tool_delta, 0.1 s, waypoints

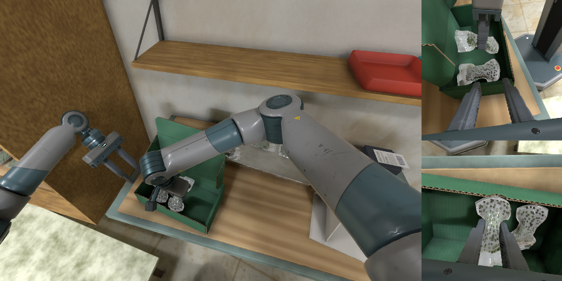R -119 646 336, 8 97 21, -91 -1 41, 27. L -278 587 385, 59 76 -25, -40 1 -92, 40. Base. Head 0 46. Camera 1539, 0 72 69, 100 0 0

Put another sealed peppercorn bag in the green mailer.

R501499535501500500499 L500500500500500499500 B499500500 E500496
